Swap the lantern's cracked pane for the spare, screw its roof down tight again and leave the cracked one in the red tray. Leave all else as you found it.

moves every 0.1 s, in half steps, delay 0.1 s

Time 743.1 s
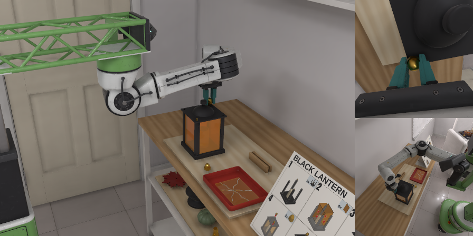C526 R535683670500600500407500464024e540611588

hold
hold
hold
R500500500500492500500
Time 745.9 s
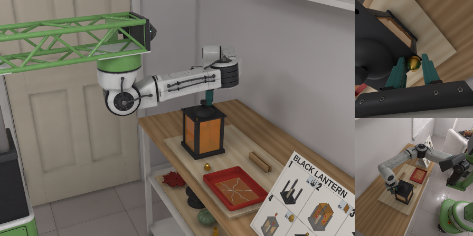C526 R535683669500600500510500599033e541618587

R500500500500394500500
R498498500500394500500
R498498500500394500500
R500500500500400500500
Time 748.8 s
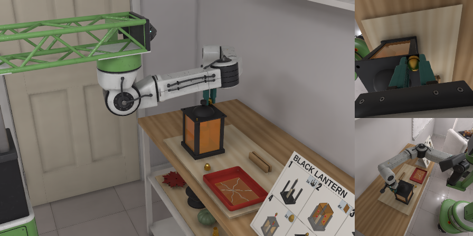C526 R535683669500600500593500536024e541618587

R500498500500606500500
R500500500500606500500
R500500500500606500500
R500500500500606500500
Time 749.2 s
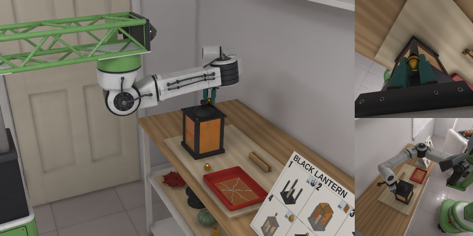C526 R535683669500600500587500450024e541616588

R500500500500606500500
R500500500500606500500
R500500500500606500500
R500500500502606500500
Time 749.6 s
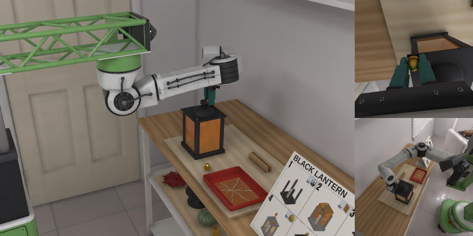C526 R535683669500600500526500404024e540614588

R500500500502606500500
R500500500500606500500
R500500500500606500500
R500500500500608500500
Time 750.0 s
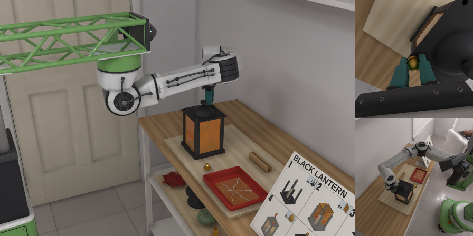C526 R535683669500600500459500409024e540613588

R500500500500608500500
R500500500500598500500
R500500500500562500500
R500500500500524500500
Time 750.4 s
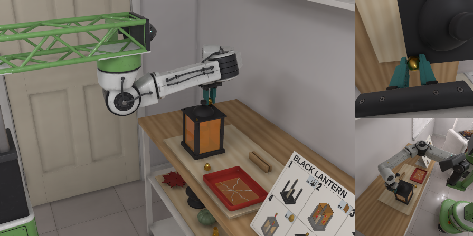C526 R535683669500600500409500459024e540611588

hold
hold
R500500500500500500514
R500500500500500500509
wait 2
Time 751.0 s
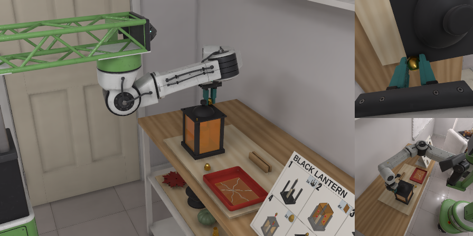C526 R535683669500600500407500464027e540611588

hold
R500498498
R500498498500492500500
R500498500500456500500
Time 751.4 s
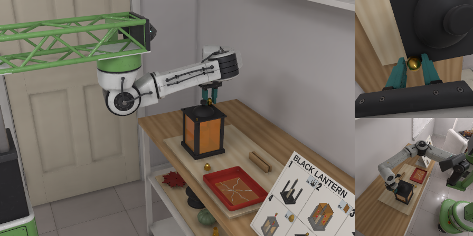C526 R536683669500600500407500463033e540611588

R500500500500418500500
R500500500500398500500
R500500500500394500500
R500498500502394500500
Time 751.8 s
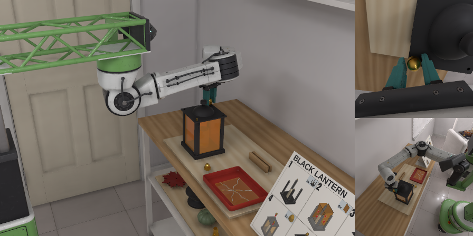C526 R535683669500600500436500423033e540612588

R500498500502394500500
R500500498500394500500
R498500500500394500500
R498500500500392500500
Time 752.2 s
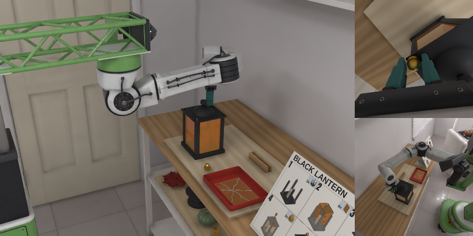C526 R536683669500600500509500400033e540614587

R500498500500392498500
R500498500500394500500
R500498500500394500500
R500500500500394500500
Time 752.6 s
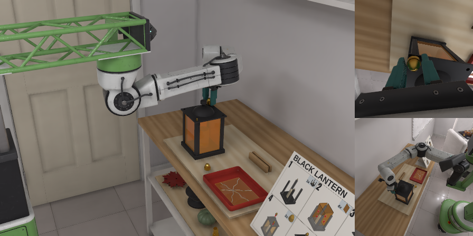C526 R535683669500600500583500444033e541616588

R500500500502394500500
R500500500502394500500
R500500498500394500500
R498500500500394500500
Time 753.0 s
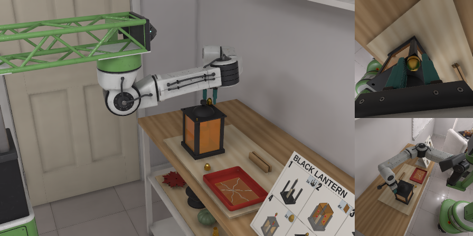C526 R536683669500600501600500510033e541617587

R498498500500394500500
R500498500500394500500
R500498500500394500500
R500500500500394500500
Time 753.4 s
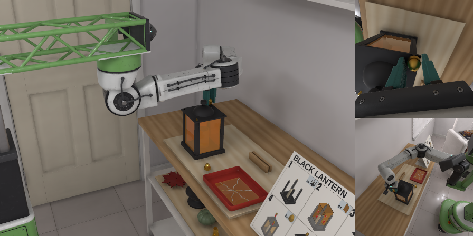C526 R535683669500600500556500583033e541618587

R500500500500394500500
R500500500500394500500
R498500500500394500500
R498500498500394500500
